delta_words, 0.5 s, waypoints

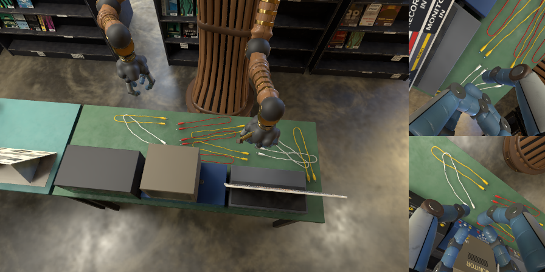R -311 900 664, 0 100 0, 96 0 -27, 40, tips 0 -30 179, 15 0 169, 0 30 179, -35 0 179. L 202 980 412, 0 100 0, -96 0 27, 36, tips 0 26 176, -25 0 114, 0 -30 179, 15 0 150. Base. Camera 2061, -2 91 41, 100 3 0

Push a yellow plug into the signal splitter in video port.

R right 22 down 3 near 7 tipaway 1 cw 5 tipright 2t500500500i476500479m500500500r500500500 L right 10 up 3 away 3 tipnear 1 cw 5 tipleft 2 open 1t500500501i500500500m500500500r503500497
